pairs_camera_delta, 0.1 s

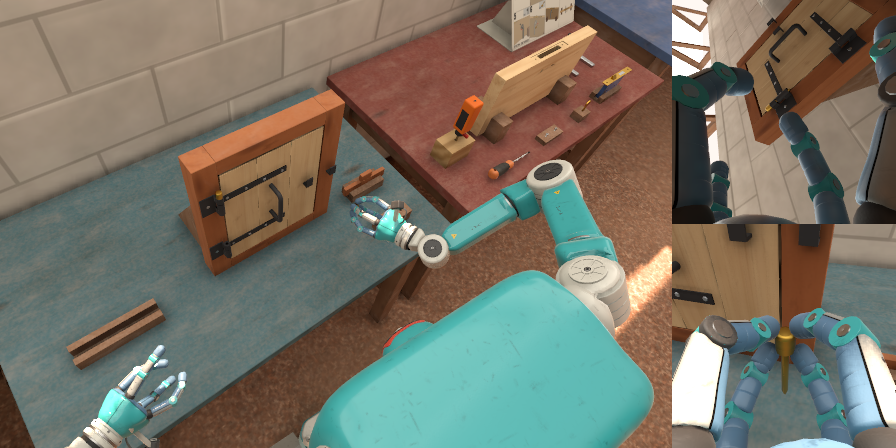R 52 -39 1124, -79 -48 38, 43 0 90, 16, tips 0 -13 123, 14 0 123, 0 16 123, -14 0 124. L -311 262 842, 51 -63 58, -15 60 78, 126, tips 0 74 123, 35 0 123, 0 -75 123, -5 0 122. Camera 1078, 11 -55 -83

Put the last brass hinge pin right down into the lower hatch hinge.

R: position x=-43 y=+10 z=-29 rotation rx=+0.0 ry=-0.2 rz=-0.3 grip=-15 thumb thumb_x=+0 thumb_y=+5 thumb_z=-1 index index_x=-8 index_y=+0 index_z=-4 middle middle_x=+0 middle_y=-8 middle_z=-4 ring ring_x=+8 ring_y=+0 ring_z=-4 | L: position x=+0 y=+0 z=+0 thumb thumb_x=+0 thumb_y=+1 thumb_z=+0 index index_x=+0 index_y=+0 index_z=+0 middle middle_x=+0 middle_y=+1 middle_z=+0 ring ring_x=+0 ring_y=+0 ring_z=+0
